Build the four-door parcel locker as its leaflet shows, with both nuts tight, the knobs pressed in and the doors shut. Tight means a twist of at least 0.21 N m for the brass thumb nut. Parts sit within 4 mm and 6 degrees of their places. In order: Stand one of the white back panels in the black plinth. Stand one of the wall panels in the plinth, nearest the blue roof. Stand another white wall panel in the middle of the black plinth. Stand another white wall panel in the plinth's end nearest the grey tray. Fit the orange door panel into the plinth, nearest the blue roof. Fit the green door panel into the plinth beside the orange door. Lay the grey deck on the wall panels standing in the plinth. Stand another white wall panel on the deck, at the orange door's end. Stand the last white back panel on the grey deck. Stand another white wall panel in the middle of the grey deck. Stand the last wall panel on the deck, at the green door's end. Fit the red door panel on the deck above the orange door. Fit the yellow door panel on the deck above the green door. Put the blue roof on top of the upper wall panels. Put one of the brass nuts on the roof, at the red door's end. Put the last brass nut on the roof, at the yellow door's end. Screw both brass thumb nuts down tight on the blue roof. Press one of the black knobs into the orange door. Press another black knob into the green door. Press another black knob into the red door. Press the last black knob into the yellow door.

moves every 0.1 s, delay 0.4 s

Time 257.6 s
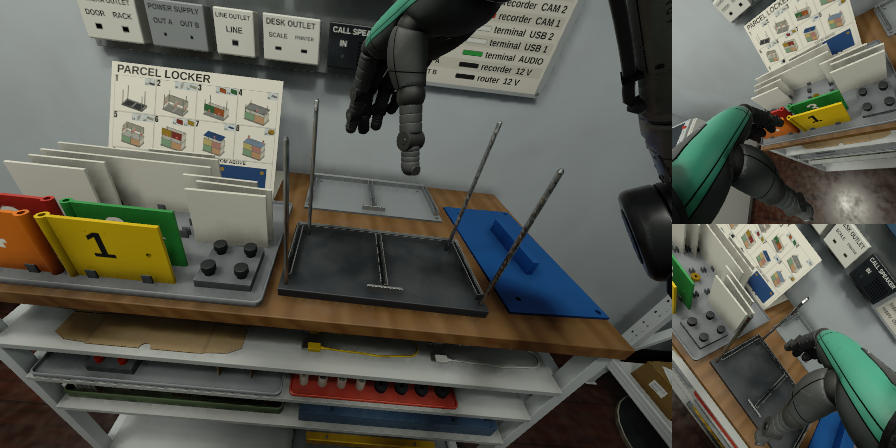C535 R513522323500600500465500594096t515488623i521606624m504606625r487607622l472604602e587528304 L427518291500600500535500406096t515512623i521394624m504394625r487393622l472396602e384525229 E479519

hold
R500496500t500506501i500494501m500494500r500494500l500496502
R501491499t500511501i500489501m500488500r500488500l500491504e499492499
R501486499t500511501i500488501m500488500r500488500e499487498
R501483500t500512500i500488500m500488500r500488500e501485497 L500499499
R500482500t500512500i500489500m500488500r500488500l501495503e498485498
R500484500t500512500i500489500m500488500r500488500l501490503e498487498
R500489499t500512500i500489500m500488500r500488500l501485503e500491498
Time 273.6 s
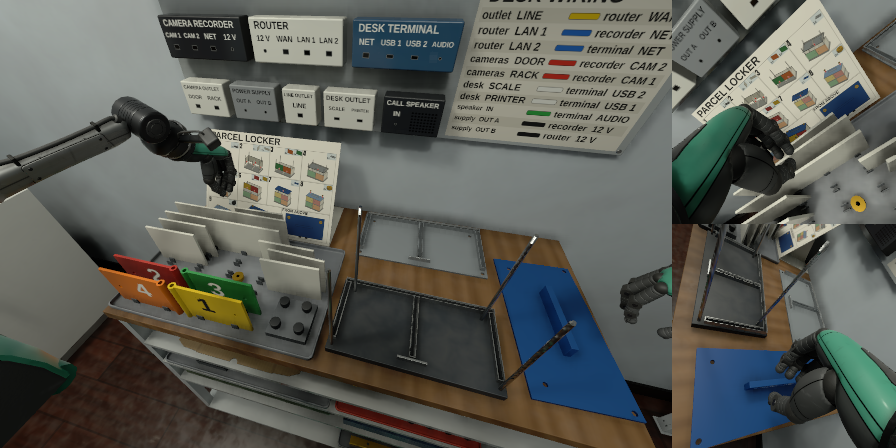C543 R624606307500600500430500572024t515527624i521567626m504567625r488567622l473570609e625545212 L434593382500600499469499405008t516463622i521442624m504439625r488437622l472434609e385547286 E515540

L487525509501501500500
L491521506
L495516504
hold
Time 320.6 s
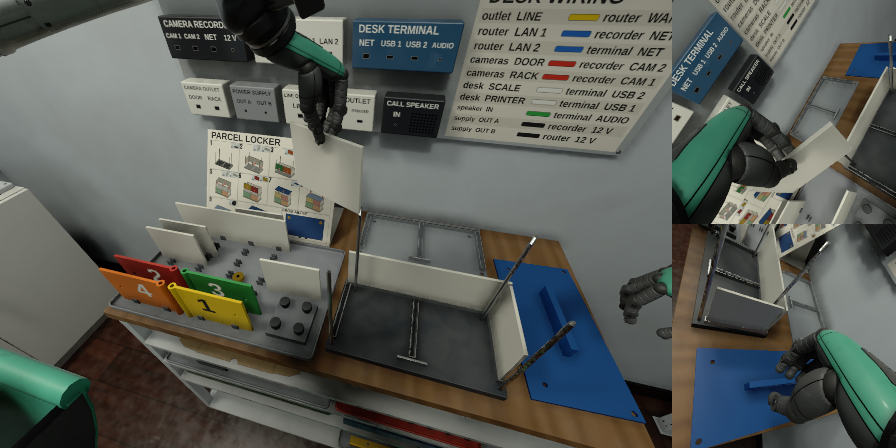C542 R624606307500600500430500572024t515527624i521567626m504567625r488567622l473570609e625545212 L496545351500600500425500434001t516461625i522444626m505445625r488447621l472449609e402518302 E515540

L529499487500519499500
L528500487500520499500
L528500487500520500500
L528500487500519500500e526500511
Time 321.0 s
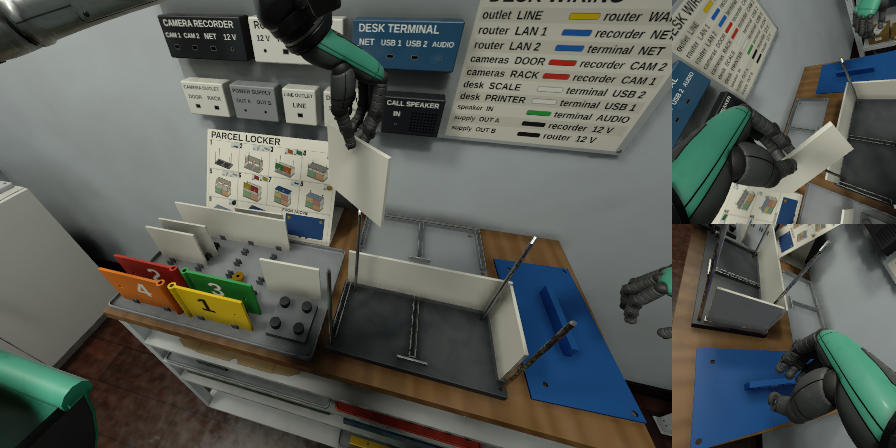C543 R624606307500600500430500572024t515527624i521567626m504567625r488567622l473570609e625545212 L508544345501600500410501457001t516461625i522444626m505445625r488447621l472449609e409516306 E515540

L529501486500519499500e526500510
L527502487500520499500
L525504488500520499500
L522507489500519499500
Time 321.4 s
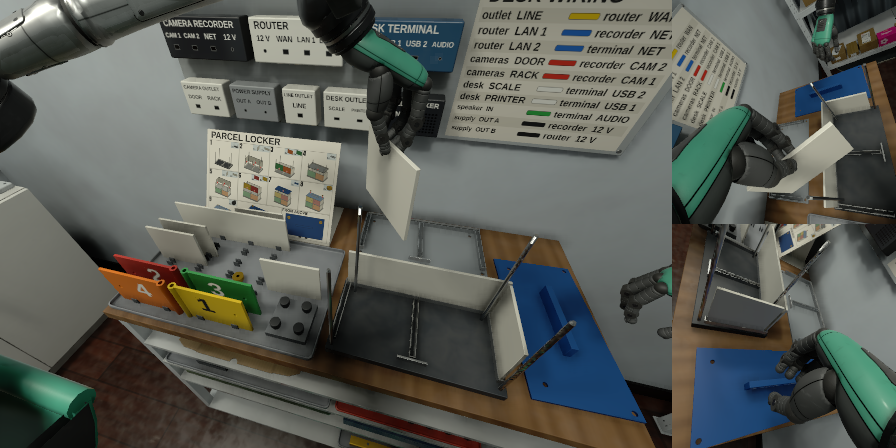C543 R624606307500600500430500572024t515527624i521567626m504567625r488567622l473570609e625545212 L520544340501600500401501484001t516461625i522444626m505445625r488447621l472449609e418517312 E515540

L521509490500519499500
L520515491500516500500
L520524491500513500500
L516537492m499502500e512516504
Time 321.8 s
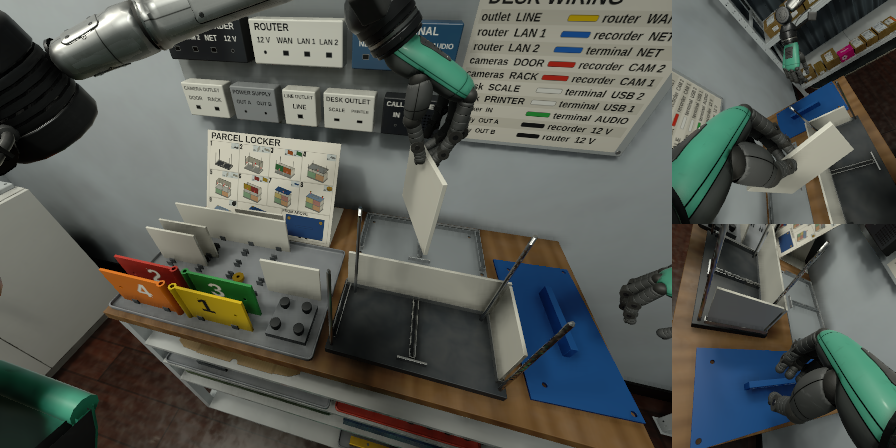C542 R624606307500600500430500572024t515527624i521567626m504567625r488567622l473570609e625546212 L531546335502600499401502512001t516461625i522444626m505445625r488447621l472449609e429519316 E515540

L510548495500503499500e503518503
L504551497e496521502
L501548498e495519501
L500541498e497518501
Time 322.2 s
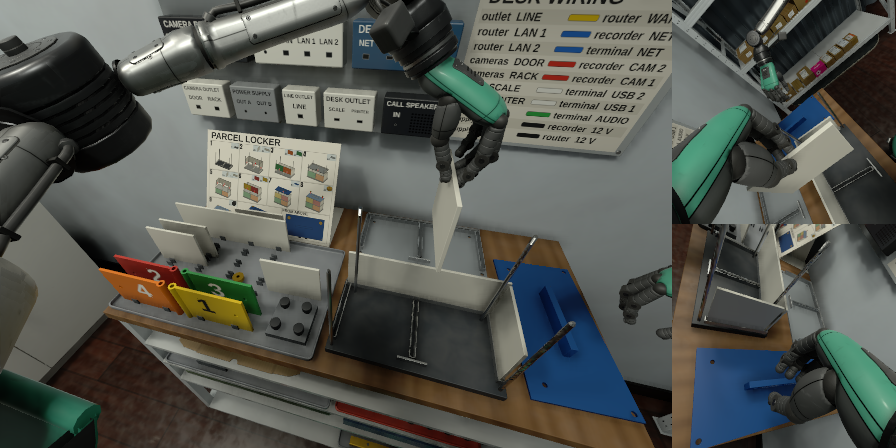C542 R624606307500600500430500572024t515527624i521567626m504567625r488567622l473570609e625546212 L539552331502600499406502534001t516461625i522444626m505445625r488447621l472449609e439524318 E515540

L500532499e497514500
L500523500
L500515501
L499509500
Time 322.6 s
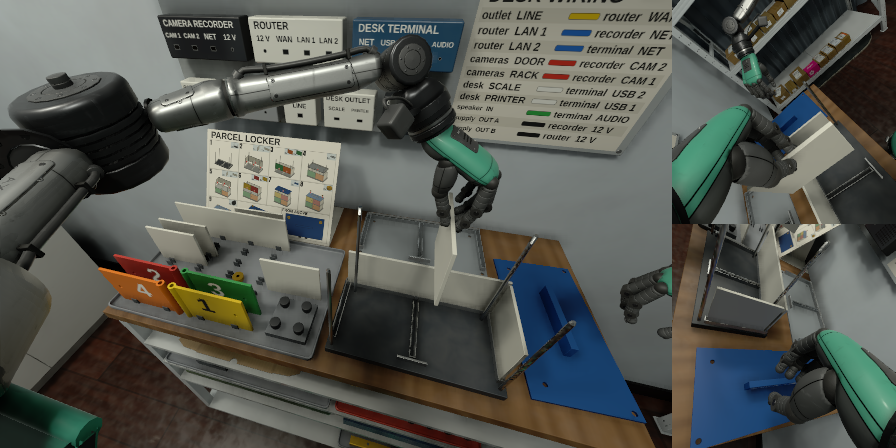C543 R624606307500600500430500572024t515527624i521567626m504567625r488567622l473570609e625545212 L542571329502600498407503537001t516461625i522444626m503445626r488447621l472449609e440531319 E515540

L499503500
hold
hold
hold
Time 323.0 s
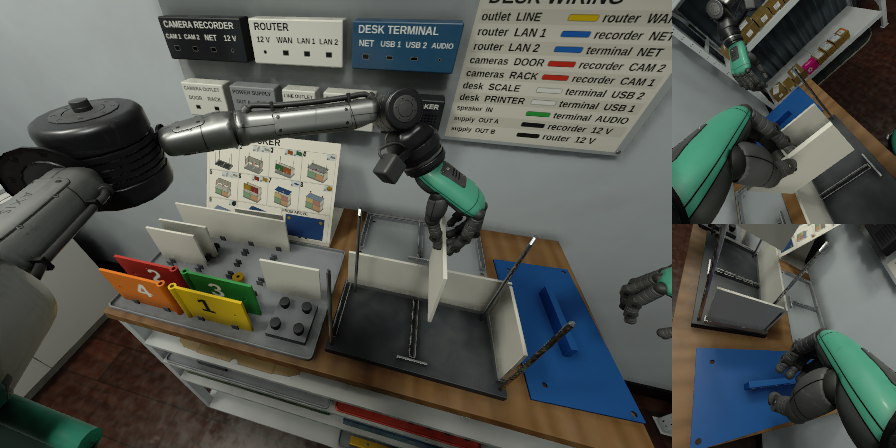C542 R624606307500600500430500572024t515527624i521567626m504567625r488567622l473570609e625546212 L542582329502600499407503537001t516461625i522444626m503445626r488447621l472449609e439536319 E515540

Lt499485495m501502499
L500500498502500501500
L499501495504500501500
L498505493504501500500
L497511493504500500500
L498521496
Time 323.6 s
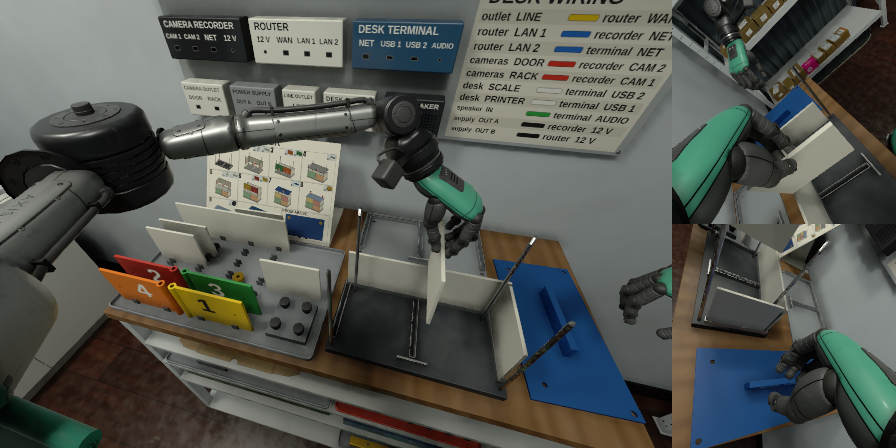C542 R624606307500600500430500572024t515527624i521567626m504567625r488567622l473570609e625546212 L542583329502600499407503537001t515461625i522444626m504445626r488447621l472449609e439537319 E515540

L500532499m500503498
L501540502e503516500
L500544502500501500500e502517499
L499541502e503517499
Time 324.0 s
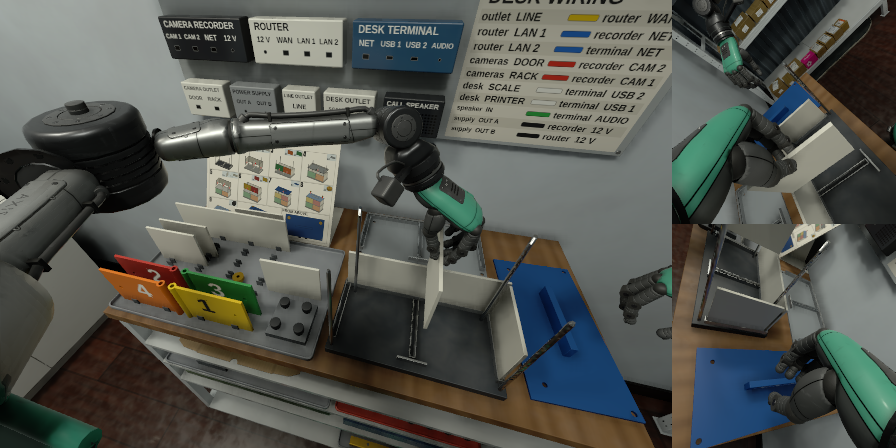C542 R624606307500600500430500572024t515527624i521567626m504567625r488567622l473570609e625546212 L541587327502600505407500537001t515461625i522444626m504445626r488447621l472449609e438536319 E515540

L500534502
L500526502
L500519501
L500512501
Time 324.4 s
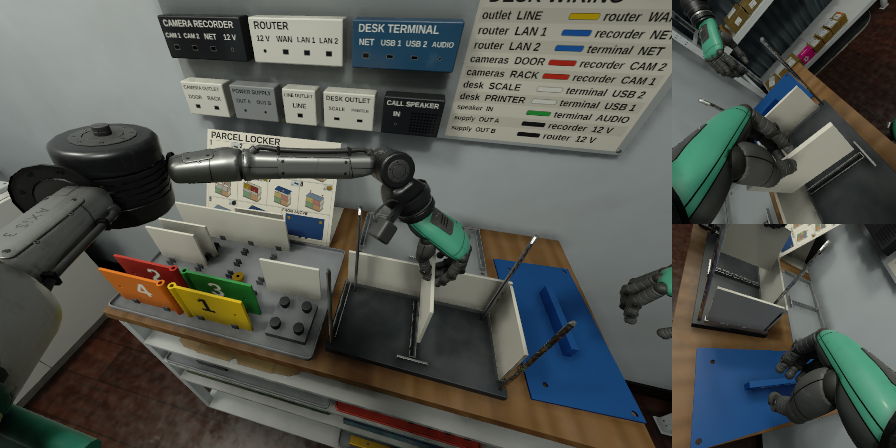C543 R624606307500600500430500572024t515527624i521567626m504567625r488567622l473570609e625546212 L541603328502600505407500537001t515461625i522444626m504445625r488447621l472449609e438542319 E515540

hold
hold
hold
hold
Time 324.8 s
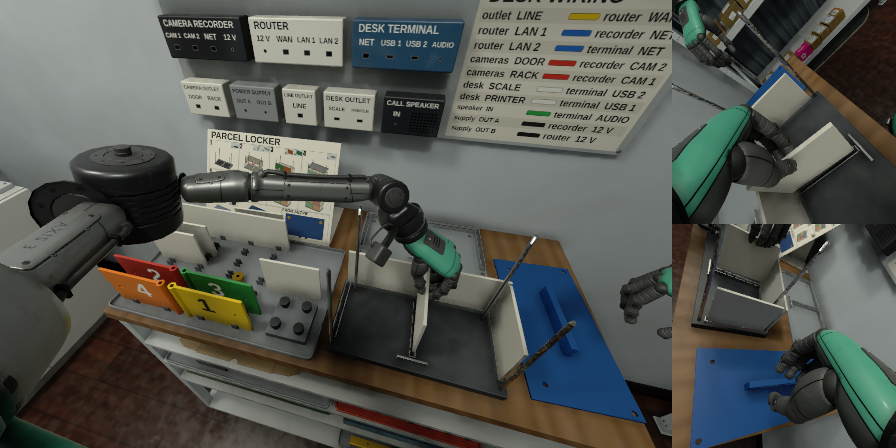C543 R624606307500600500430500572024t515527624i521567626m504567625r488567622l473570609e625545212 L542613328502600505407500538001t515461625i522444626m504445625r488447621l472449609e440548318 E515540

hold
hold
L499498500
hold
L500499500
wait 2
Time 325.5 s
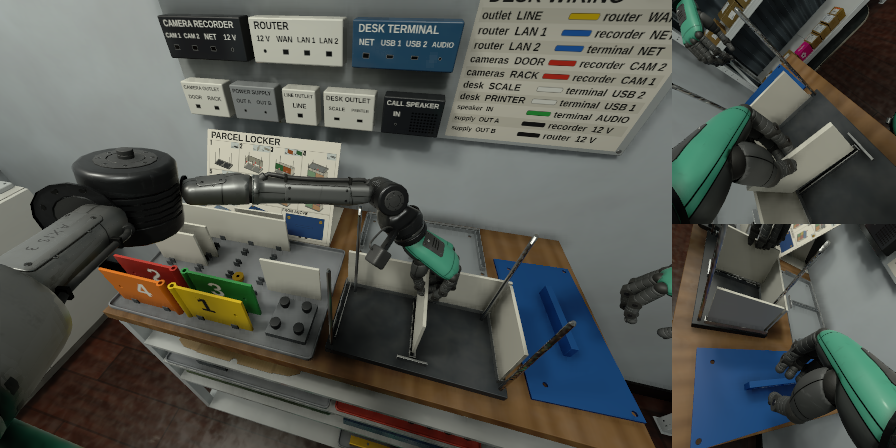C543 R624606307500600500430500572024t515527624i521567626m504567625r488567622l473570609e625545212 L542614328502600505407500538001t515461625i522444626m504445625r488447621l472449609e440549318 E515540

L500502499500499501500
L500504498
L500504498500499501500
L500503498
L500503499
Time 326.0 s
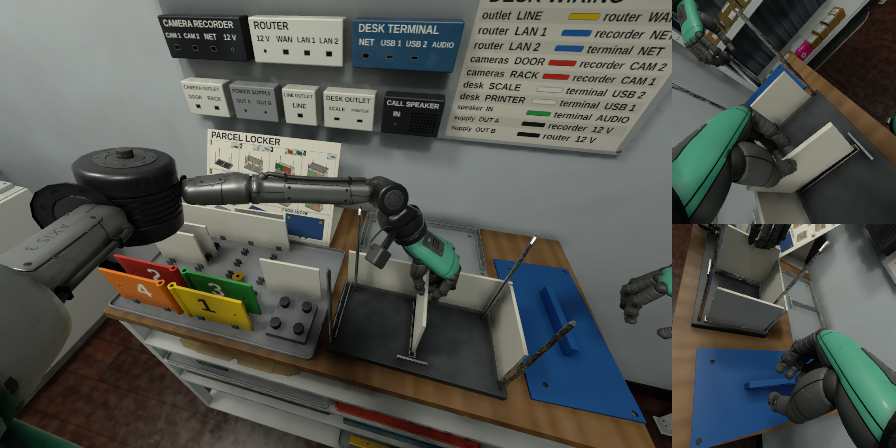C543 R624606307500600500430500572024t515527624i521567626m504567625r488567622l473570609e625545212 L542613329502600505407500538001t515461625i522444626m504445625r488447621l472449609e440548318 E515540

L500503499
L500503498
L499503497
L499503498
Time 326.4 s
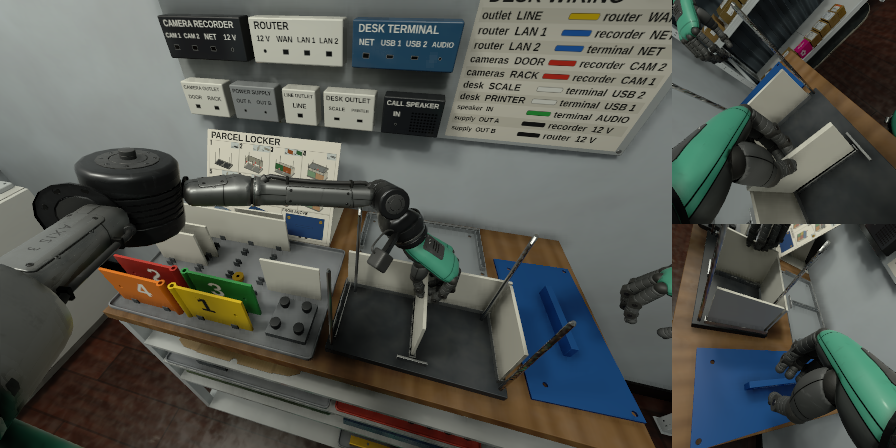C543 R624606307500600500430500572024t515527624i521567626m504567625r488567622l473570609e625545212 L542615328500600505407499536001t515461625i522444626m504445625r488447621l472449609e440549318 E515540

L500503500499500500500
L501503502498500500500
L501503503498500501500
L501502504498500501500
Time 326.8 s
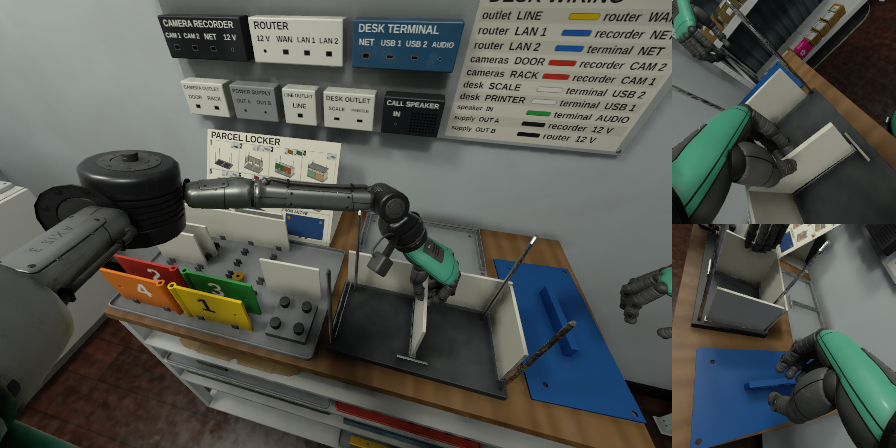C543 R624606307500600500430500572024t515527624i521567626m504567625r488567622l473570609e625545212 L542616327500600505407499536001t515461625i522444626m504445625r488447621l472449609e440549318 E515540

L501502503497500501500
L501503503
L500504502
L500503501
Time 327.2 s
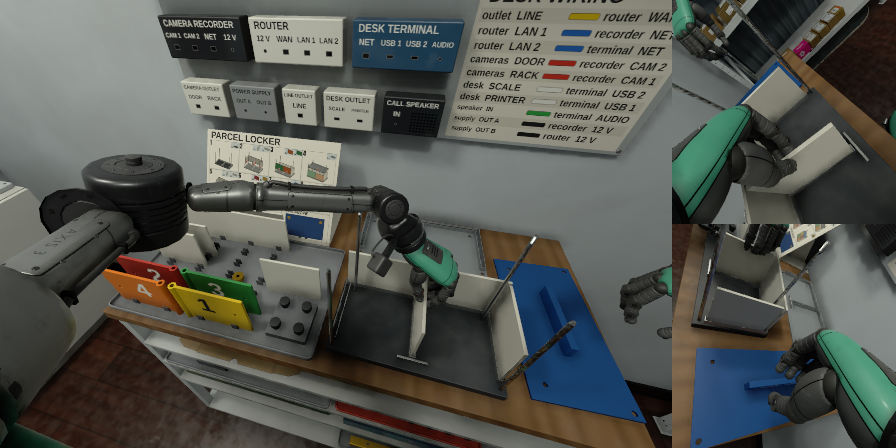C543 R624606307500600500430500572024t515527624i521567626m504567625r488567622l473570609e625545212 L542618328500600503407499536001t515461625i522444626m504445625r488447621l472449609e441551318 E515540

hold
hold
hold
L499502499t500491497i499505498m500501499r500501500
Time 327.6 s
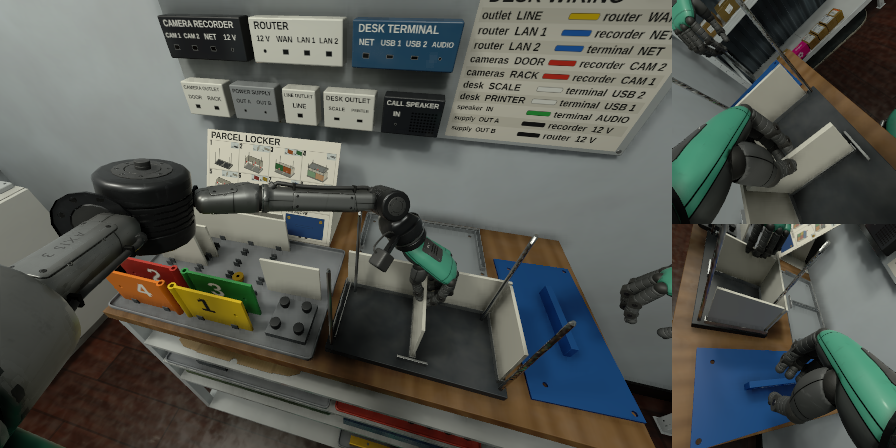C543 R624606307500600500430500572024t515527624i521567626m504567625r488567622l473570609e625545212 L542619329499600500407499536001t515461625i522445626m504445625r488447621l472449609e443552318 E515540

Lt500499500i500501500m500501500r500501500
Lt500501500i500499500m500499500r500499500l500499500
Lt500502500i500498500m500498500r500498500l500498500
Li500498500m500497500r500497500l500497500
Lt500502500i500497500m500497500r500497500l500496500
Lt500507499i500493499m500492500r500492500l500492500
Lt500510499i500491499m500490500r500489500l500489500
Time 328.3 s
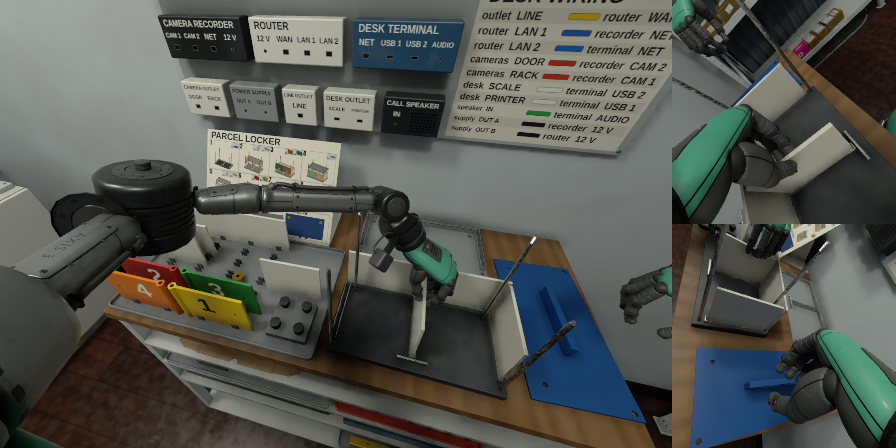C543 R624606307500600500430500572024t515527624i521567626m504567625r488567622l473570609e625545212 L542620329499600500407499536004t515463625i522443626m504445625r487447622l472448609e443552318 E515540

Li499493500m500493500
Lt500504500l500492500
Lr500498500l500494500
hold
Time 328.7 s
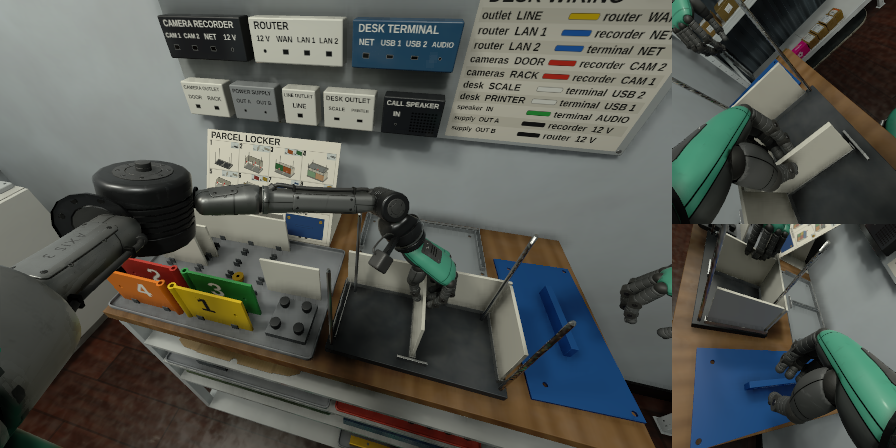C543 R624606307500600500430500572024t515527624i521567626m504567625r488567622l473570609e625545212 L542620329499600500407499536014t515467625i522438625m504438625r487440622l472442609e443552318 E515540

hold
hold
hold
hold
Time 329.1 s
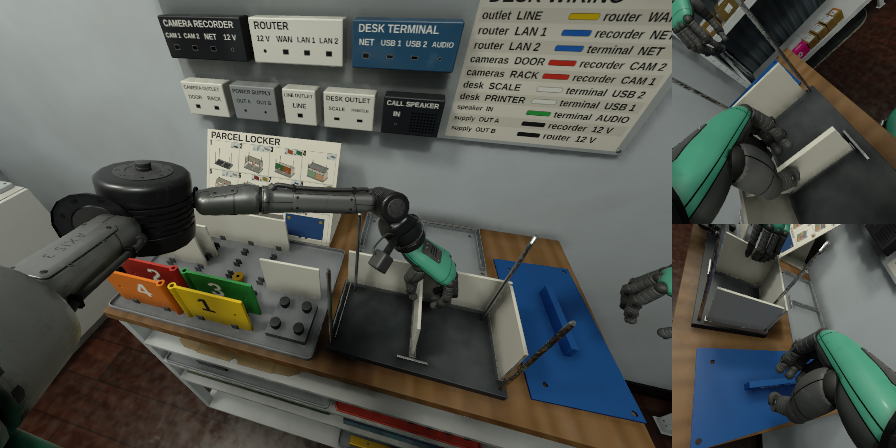C543 R624606307500600500430500572024t515527624i521567626m504567625r488567622l473570609e625545212 L542620329499600500407499536025t515473624i521433626m504433625r487433622l472431609e443552318 E515540

L500497500
L500492500
L499483500e498490502
L499473499e497484503
L499463500e496481503
L500456500499500500500e497479503
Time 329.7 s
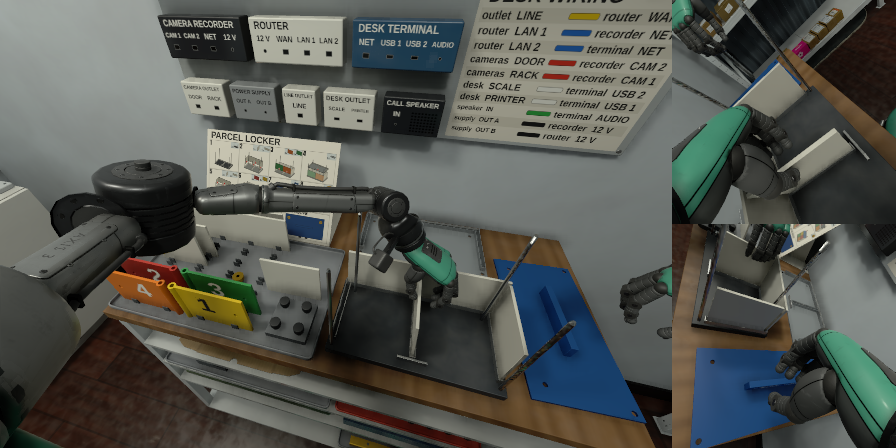C543 R624606307500600500430500572024t515527624i521567626m504567625r488567622l473570609e625545212 L542619329499600500407499536025t515473625i521433626m504433625r487433622l472430609e443552318 E515540

L500450501
L501445501
L501446500
L500452499
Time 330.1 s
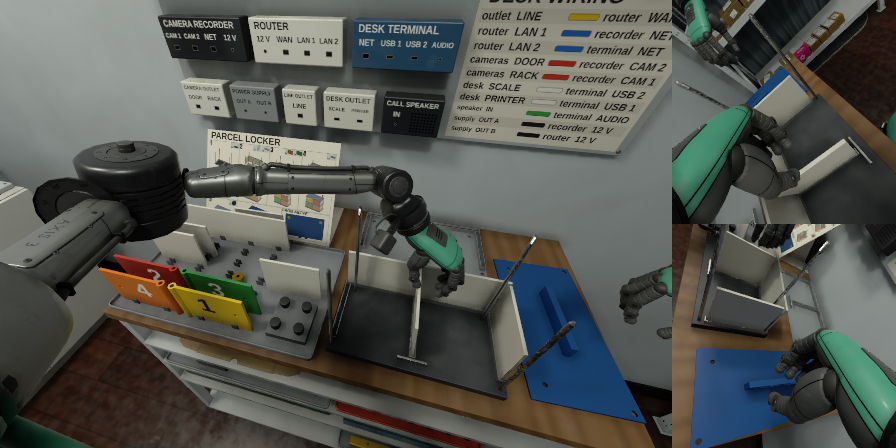C543 R624606307500600500430500572024t515527624i521567626m504567625r488567622l473570609e625545212 L542607329499600500407499536025t515473625i521433626m504433625r487433622l472430609e441547319 E515540

L499461500e500481500
L500469501
L501479501
L501490500
